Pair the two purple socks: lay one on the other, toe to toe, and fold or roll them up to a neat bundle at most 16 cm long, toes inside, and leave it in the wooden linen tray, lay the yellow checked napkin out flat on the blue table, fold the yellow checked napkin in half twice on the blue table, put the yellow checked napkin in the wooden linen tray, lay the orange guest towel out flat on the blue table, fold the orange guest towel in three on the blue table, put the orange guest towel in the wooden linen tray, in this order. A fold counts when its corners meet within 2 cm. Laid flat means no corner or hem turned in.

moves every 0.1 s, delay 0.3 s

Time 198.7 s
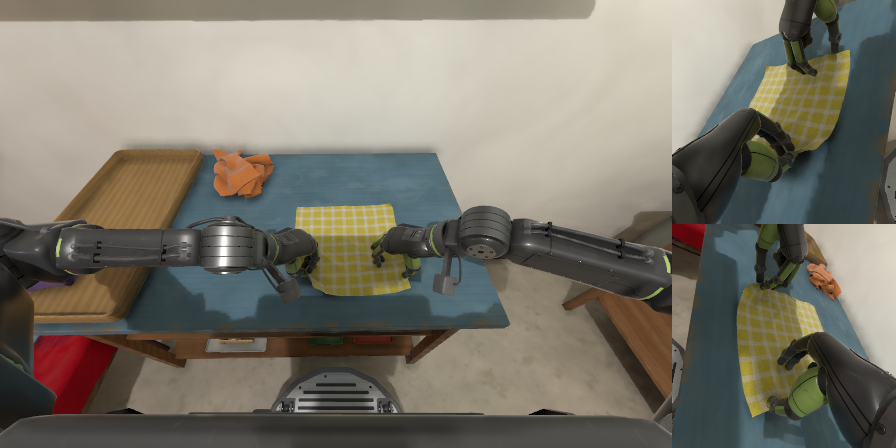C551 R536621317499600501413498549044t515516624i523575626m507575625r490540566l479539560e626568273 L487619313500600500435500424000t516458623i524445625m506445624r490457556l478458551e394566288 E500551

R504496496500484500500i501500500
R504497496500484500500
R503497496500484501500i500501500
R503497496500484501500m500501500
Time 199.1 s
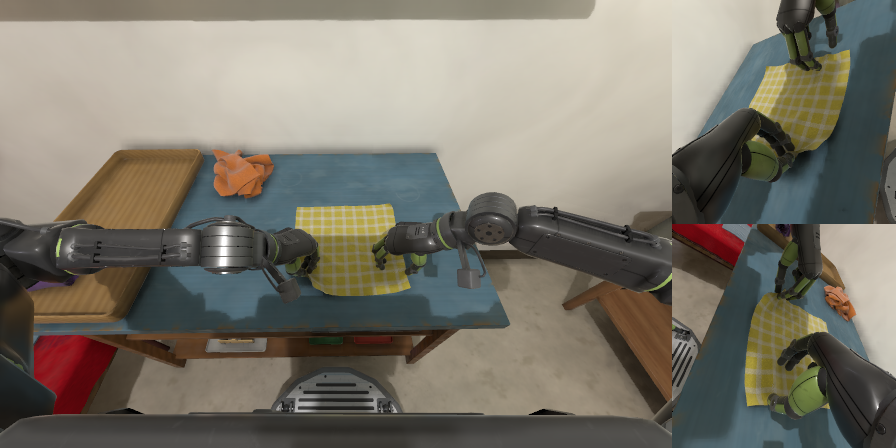C551 R538619316498600501403497524040t515519624i524574625m506574625r490540566l479539560e627566273 L487619313500600500435500424000t516458623i524445625m506445624r490457556l478458551e394566288 E500551

R502497497500485500500e497497506
R501498498500489500500
hold
hold
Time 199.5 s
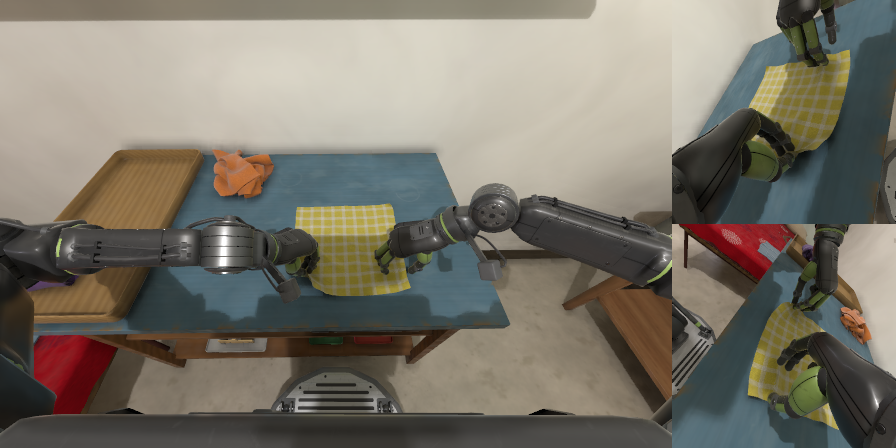C551 R539619315496600500400496504041t515519624i524575625m506575625r490540566l479539560e626565274 L487620313500600500435500424000t516458623i524445625m506445624r490457556l478458551e394566288 E500551

hold
R499501496500498500500
R497504493501495500500
R496507491501494499500
R496508490500495499500
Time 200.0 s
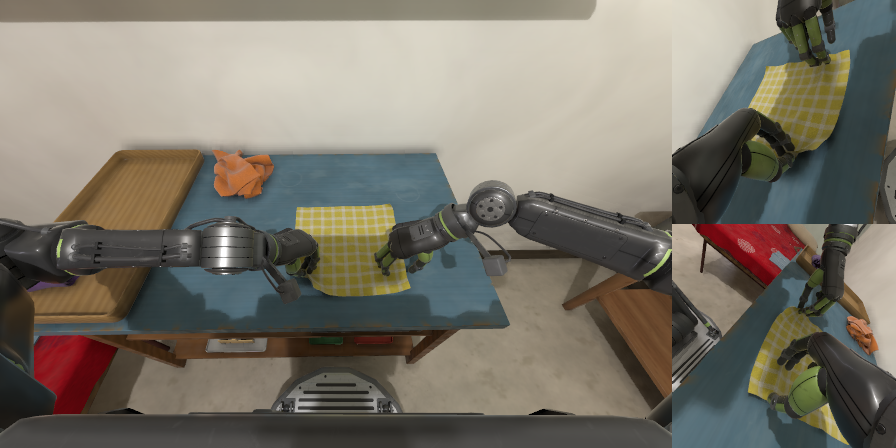C551 R539619314496600500400496499041t515519624i524575625m506575625r490540566l479539560e626566275 L487620313500600500435500424000t516458623i524445625m506445624r490457556l478458551e394566288 E500551

R496508491500495500500
R497508494500495500500
R498507497500497500500
R499506498
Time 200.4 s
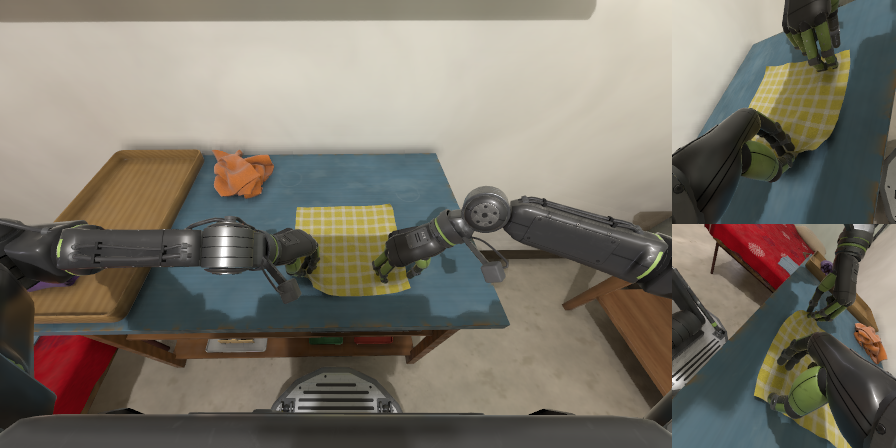C551 R537623310497600500401497490041t515519624i524575625m506575625r490540566l479539560e625567275 L487620313500600500435500424000t516458623i524445625m506445624r490457556l478458551e394566288 E500551

R500505499
R501504499
R501504499
R500503500
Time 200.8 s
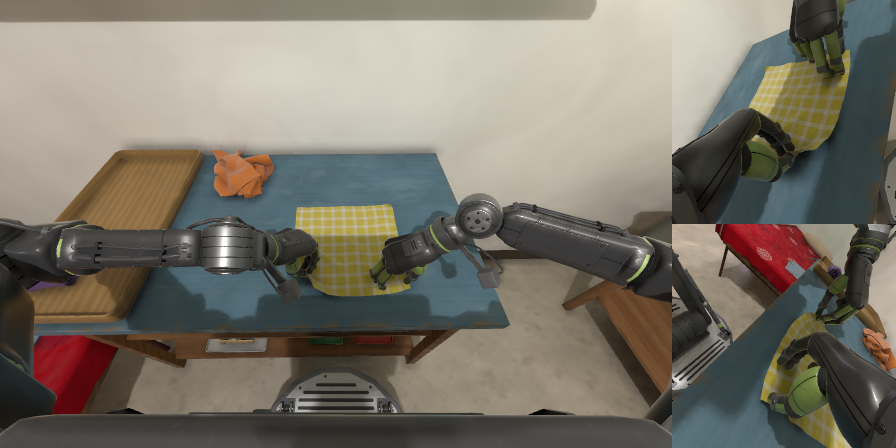C551 R537626310497600500401497488041t515519624i524575625m506575625r490540566l479539560e624569276 L487620313500600500435500424000t516458623i524445625m506445624r490457556l478458551e394566288 E500551

R499502500t500505499i500497499m500497499l500500499
R498502499t500505500i500495500m500495500l500500499
R498502499500500501500t500503500i500499500m500499500
R498502499t500507499i500497500m500498499r500500498l500500498
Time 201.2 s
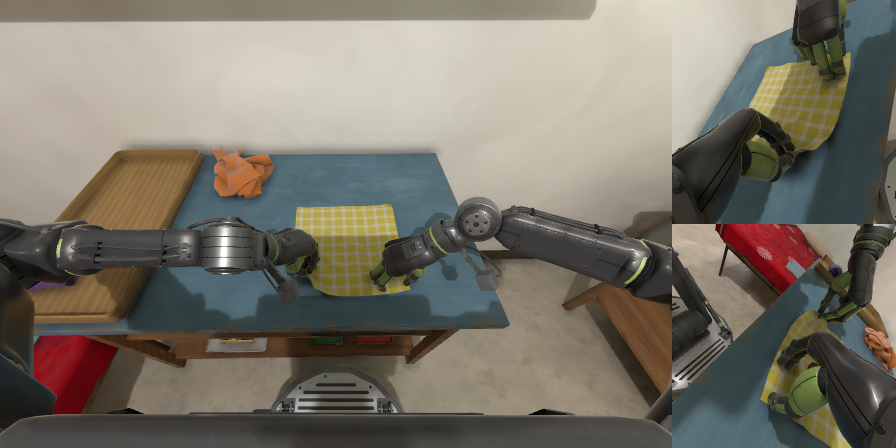C551 R537627310497600500401497488041t516519624i524575625m506575625r490540566l479539560e624569276 L487620314500600500435500424000t516458623i524445625m506445624r490457556l478458551e394566288 E500551

R498502499t500504500i500496500m500496500r500500501l500500501
R497502499r500500501
R497502499499500502500t500502501i500496500
Rt500503500i500495500m500496500
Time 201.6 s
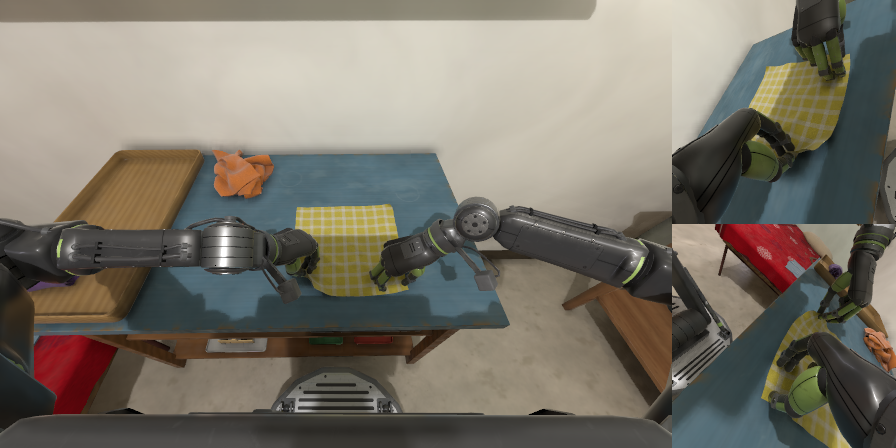C551 R536627310497600500401497488033t515523624i524571625m506571624r490540565l479539558e624569276 L487620314500600500435500424000t516458623i524445625m506445624r490457556l478458551e394566288 E500551

R498503498t500504500m500495500
R497503498t500505500i500496500m500495500
Ri500497500m500496500
R497503499500500502500t501510500i500495500m500495500
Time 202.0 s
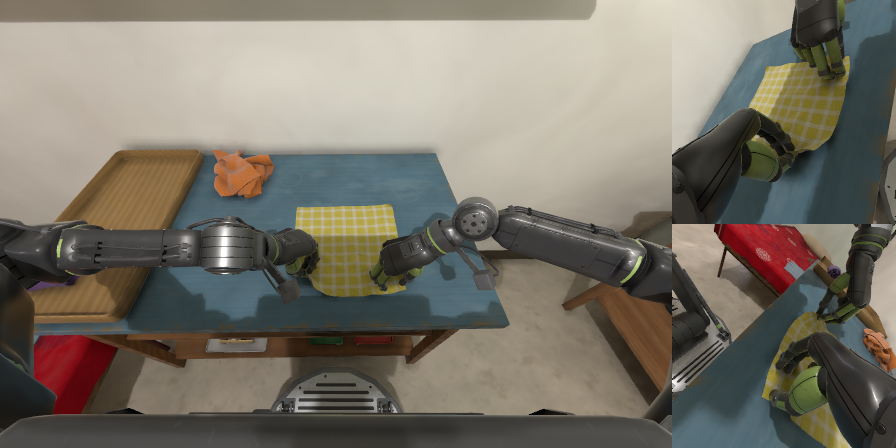C551 R536627310496600500401496488026t515524624i524565625m506566625r490540566l478539560e624570276 L487620314500600500435500424000t516458623i524445625m506445624r490457556l478458551e394566288 E500551

R497503499t501505499i500498499m500498499r500500499l500500499
R497504498t501509498i499496499m500496499r500500497l501500497
Rt501512496i499494498m499494498
R497503498t501509498i499495499m500495499r500500497l501501497
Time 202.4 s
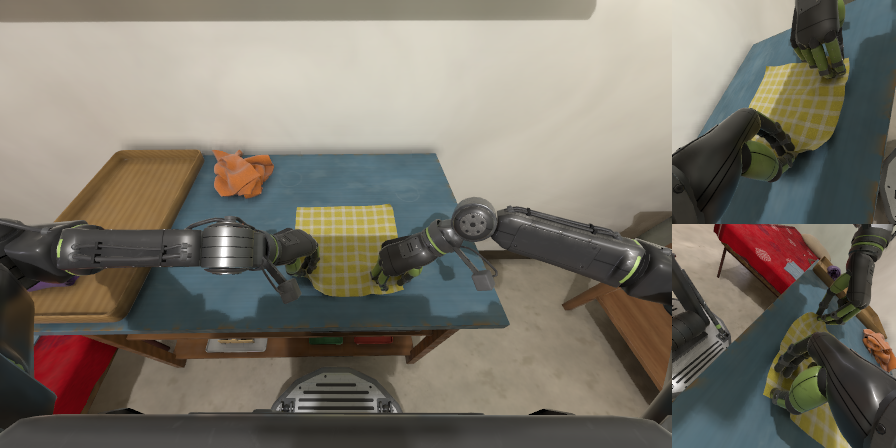C551 R535627310495600500401495488014t515530624i524559625m506560625r490540566l478539560e623570277 L487620314500600500435500424000t516458623i524445625m506445624r490457556l478458551e394566288 E500551

Rt501509498i500495499m500496499r500500497l501500497
R499501499500500501500m500497499
Rt501506498i500496499r500500497l500500498
Ri499497499m500497499l500500498
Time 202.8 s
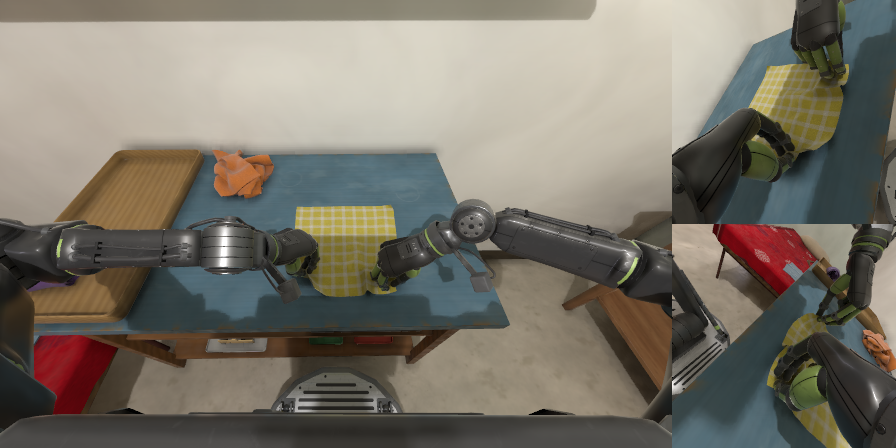C551 R534627310494600500401494488000t516539622i523555624m506554623r490540562l479540556e623571277 L487620313500600500435500424000t516458623i524445625m506445624r490457556l478458551e394566288 E500551

Rt500503499r500501497l500500498
Ri499497500r500501497l500501498
hold
Rt501504499r500501498l500501499
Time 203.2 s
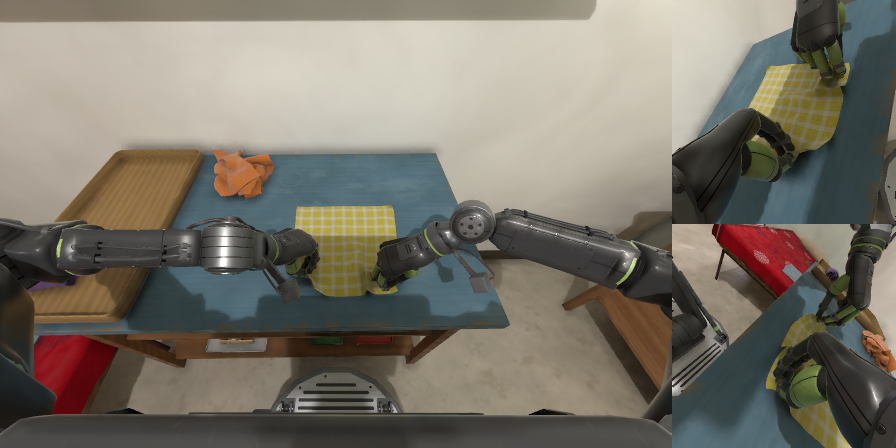C551 R534628309493600500401493488000t516543621i523552623m506552623r490540559l479540553e623571277 L487620314500600500435500424000t516458623i524445625m506445624r490457556l478458551e394566288 E500551

Ri500497499m500498500l500501499
Rr500501499
R501500499t501505499m499497500r500502499l500501499
R501498500500501499500i499496499m499497499
R502494502500502498500
R502490503500503497500t500506498m500497499
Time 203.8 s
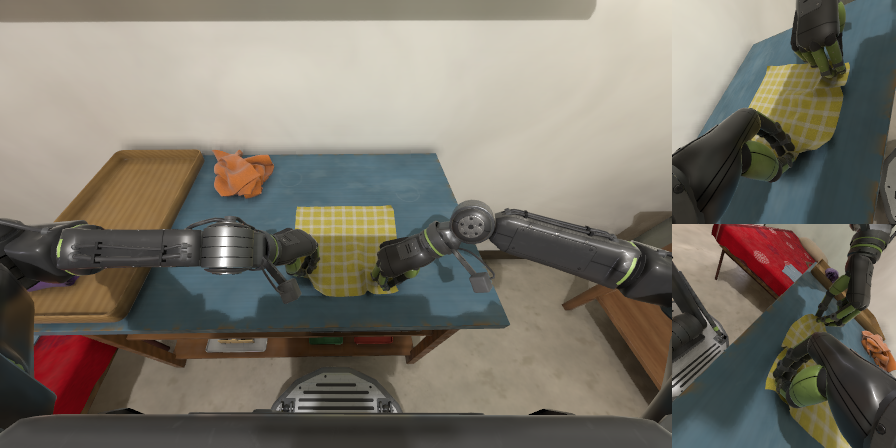C551 R534627309493600500401493488000t516543621i523551624m506551623r490542556l478542551e623571276 L487620313500600500435500424000t516458623i524445625m506445624r490457556l478458551e394566288 E500551

R502488504500503497500i499495499r499500500
R501487504501503498500m500497499
R501488503501503498500t499498503i501498501m501498502r500497510l501497509
R502490503500503498500i501500501m501500502
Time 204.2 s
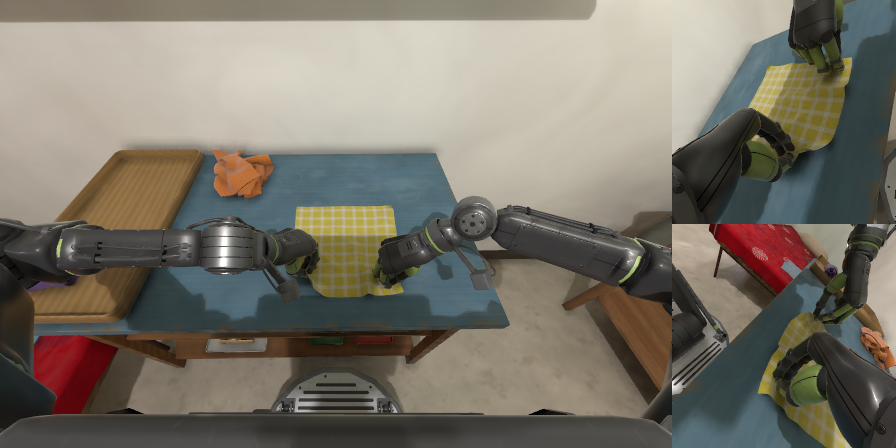C551 R535624311497600499400497492000t516543622i523551625m506550624r490543556l478542551e623569277 L487620313500600500435500424000t516458623i524445625m506445624r490457556l478458551e394566288 E500551

R502492503500502498500t500500502
R501495502t500502499i500498499m500499499
R500497500500501499500t500504498
Rt500507497i499497498m499497498r500500499l500500499
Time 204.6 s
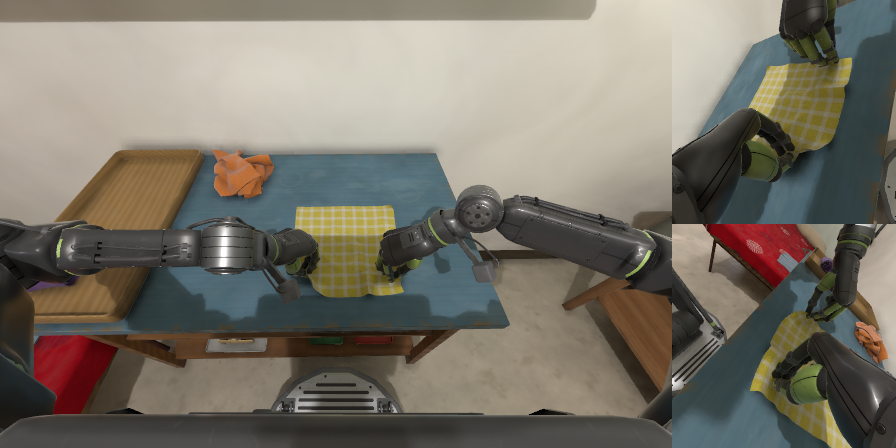C551 R536620313500600500400500496000t515541625i524551626m507550626r490540565l479539559e624567278 L487620313500600500435500424000t516458623i524445625m506445624r490457556l478458551e394566288 E500551

Rt501511496i499496498m499496497r500500497l500500497
Rt501513496i498496498m499495497
Rt502514495m500495497r500500497l501500497
Rt502513495r500500497l501501497
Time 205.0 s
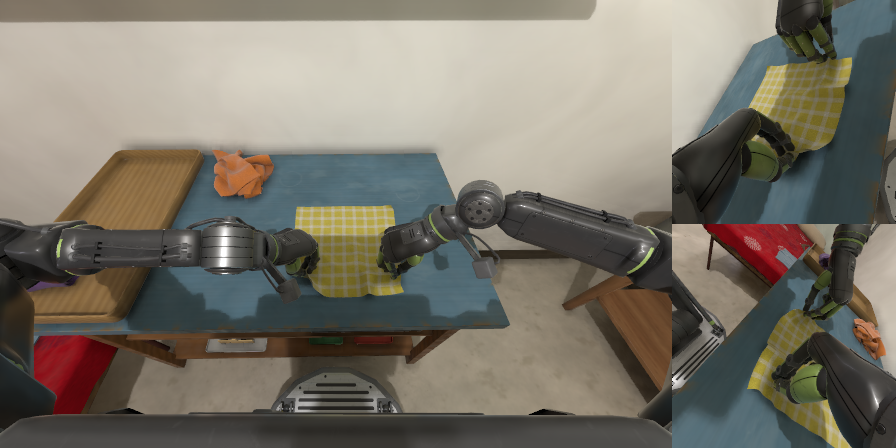C551 R536620313500600500400501497000t515541624i523548625m506549625r490540564l479539558e624567278 L487620313500600500435500424000t516458623i524445625m506445624r490457556l478458551e394566288 E500551

Rt502512496
Rm499496498r500500497l500500498
Rr500501497l500500498
Rt502511496l500501498
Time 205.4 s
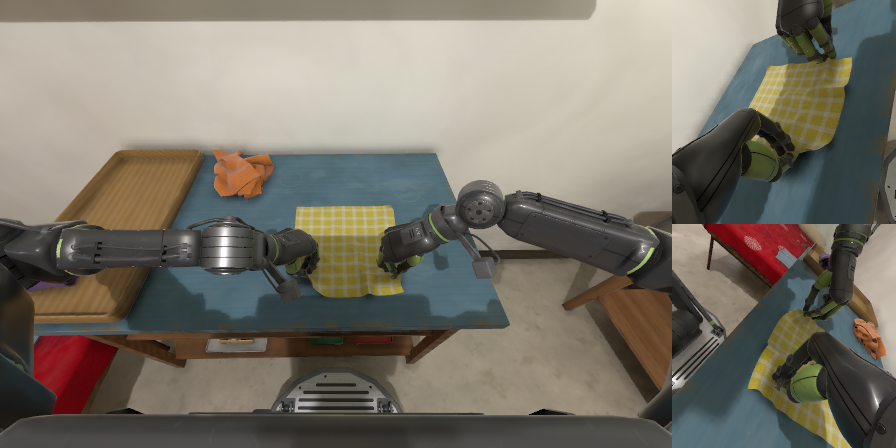C551 R536620313500600500400500497000t515542624i523548625m507549624r490540561l479539555e624567278 L487620313500600500435500424000t516458623i524445625m506445624r490457556l478458551e394566288 E500551

Rt502510496i500497498l500501499
Rr499501499
Rt502512495r499502499l500501500
Rt502512496l500501499
hold
Rt502512496
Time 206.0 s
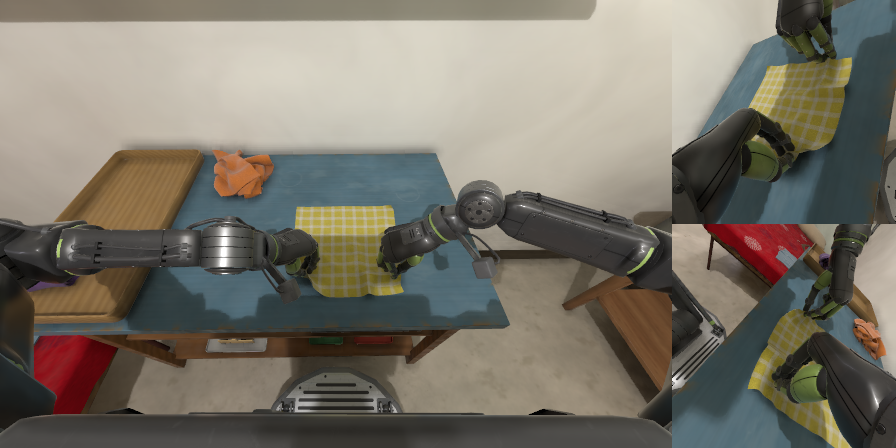C551 R536620313500600500400500497000t514542624i523547625m506549625r490543557l478541552e624567278 L487620313500600500435500424000t516458623i524445625m506445624r490457556l478458551e394566288 E500551

Rt502510497i499498499
Rt501509497m500497499
Rl500500501
Rt501509497i499499499r500500501
Rt501508497m500497498
Rt501509497r500499501l501499501
Rt502510497i499498499m500496498
Rt502512496i499497499
Rt502511496r500501499l500501499
Rt501509497i500498499m499497498
Rt501508497l500501500
Rt501509497r500499500l500500501
Rt501510496m500496498
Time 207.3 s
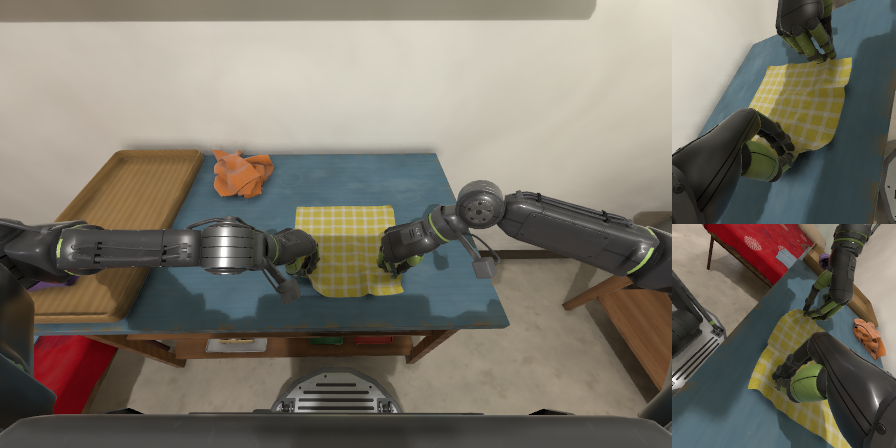C551 R536620313500600500400500497000t515542624i523549625m506549625r490543558l478541552e624567278 L487620313500600500435500424000t516458623i524445625m506445624r490457556l478458551e394566288 E500551

Rl500499500
Rr500501500
Rt502511496i499497498l501500499
Rt502512496r500501499
hold
Rt502511496
Rt501510497i499498499
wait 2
Rt501508497i500499499m499497498r500500501l500500501
Rr500499501
hold
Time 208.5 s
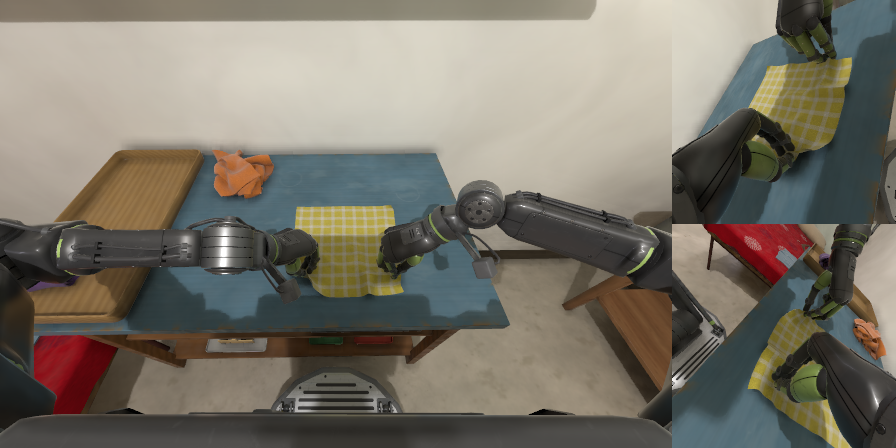C551 R536620313500600500400500497000t514542624i523547625m506549624r490542558l478541553e624567278 L487620313500600500435500424000t516458623i524445625m506445624r490457556l478458551e394566288 E500551

Rt502510497i499498499
Rt502511496m500496498
Ri499497498r500501499
Rl500500499
hold
Ri499498498
hold
hold
Rt502511496
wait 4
R495499496501506503500t502510496i499499499m500497498
R490500492502513506500t501504499i500503500m500501500r500500502l500500502
R486500488503516508500t501494500i501508500m500509501r500498506l500499503
R483499486502516508500i501509501r500498508l501498507
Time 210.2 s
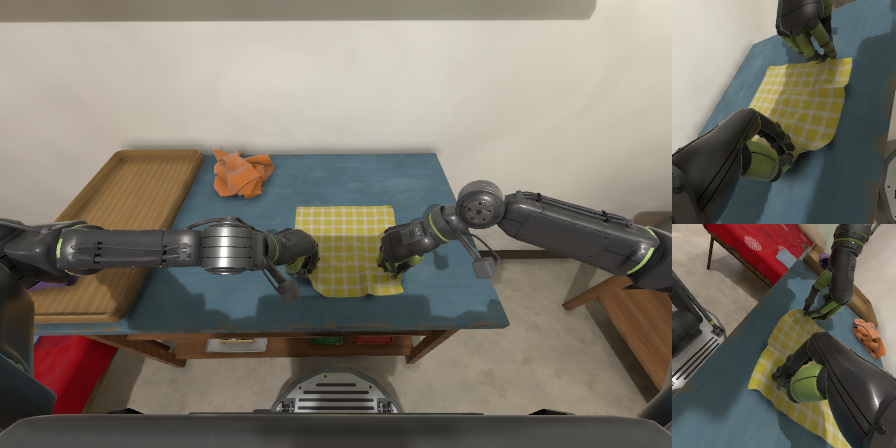C551 R535620312499600500400499500000t514542624i523547625m506549624r490543557l478541552e624567277 L487620313500600500435500424000t516458623i524445625m506445624r490457556l478458551e394566288 E500551

R481499486502515508500t501489501i501512501m500512501e504504492
R481500486502515508500t500495500i500508500m500505500r500499503
R482500486502515508500t500491500i500509500m500508500
R484501487503516508500t500496500i500505499m500503500
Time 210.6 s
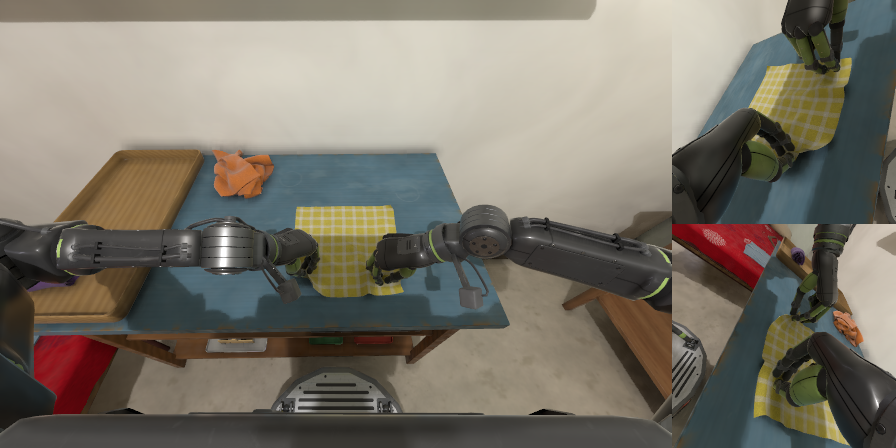C551 R528620308488599505403487523007t515536624i524557626m506558625r490541565l479539558e626569273 L487620314500600500435500424000t516458623i524445625m506445624r490457556l478458551e394566288 E500551

R488500490503516508500t500492500i500508500m500507500
R492500493503515508500
R496501497503513507500
R498502498503511505500
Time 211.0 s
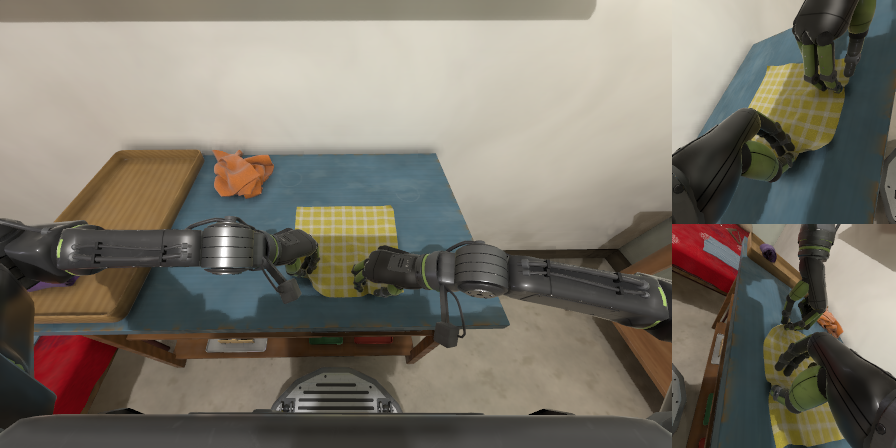C551 R520620302477596513415474546025t515527624i524567625m506567625r490540566l479539559e626576268 L487620313500600500435500424000t516458623i524445625m506445624r490457556l478458551e394566288 E500551

R499504499503510503500
R499505499503509503500
R500507499503509504500
R500507499504509504500
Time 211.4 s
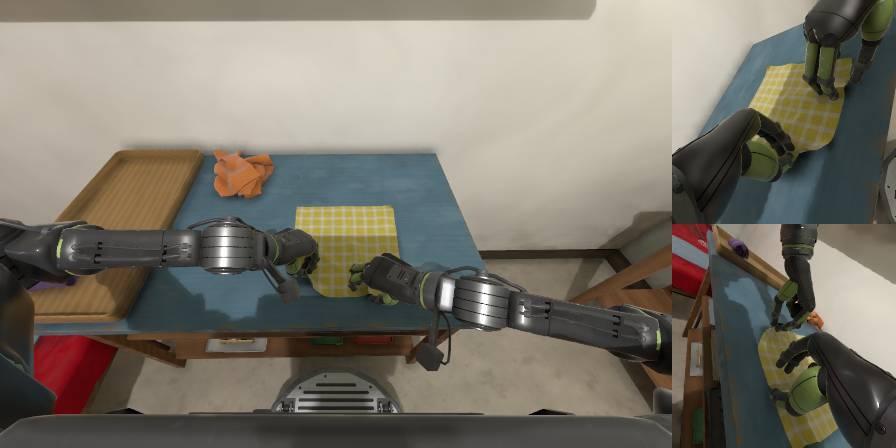C551 R519621302473594520425467557030t515524624i524569625m506569625r490540566l479539559e625584262 L487620314500600500435500424000t516458623i524445625m506445624r490457556l478458551e394566288 E500551

R500506500504509503500e495516487
R500505500503509503500
R499502502502506502500
R500500506
